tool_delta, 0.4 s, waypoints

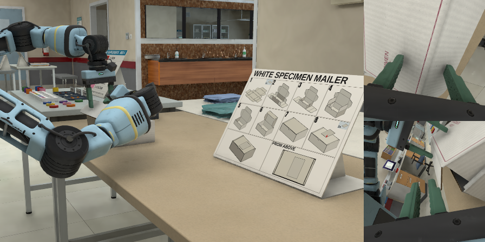R -232 178 1336, -65 12 75, 57 73 37, 15. L -291 198 1502, 6 100 3, -83 7 -55, 68. Base. Camera 331, 0 17 98, 100 0 0

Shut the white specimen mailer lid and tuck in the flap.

R500501500500501500500 L500513500500500500499 B513500500
